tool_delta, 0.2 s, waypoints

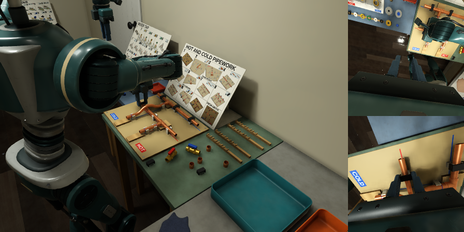R -157 638 1020, 0 100 0, 82 0 57, 30. L -296 320 1059, 0 100 0, 57 0 -82, 30. Base. Camera 683, 0 58 82, 100 -1 0

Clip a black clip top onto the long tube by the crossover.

R500500499500500500515 L500500500500500500500 B500500500
